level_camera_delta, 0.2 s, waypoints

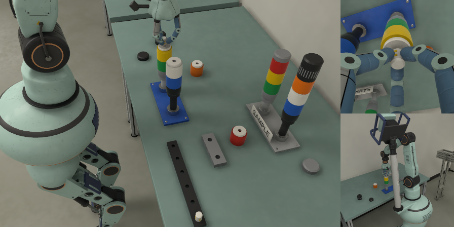R -14 575 874, 0 100 0, 51 0 86, 10, tips 0 -12 145, 12 6 145, -12 7 145. Base. Camera 804, 1 73 69, 100 -1 0

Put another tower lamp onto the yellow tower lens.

R501505501500500500520t500528481i464479467m535480468 B500500500
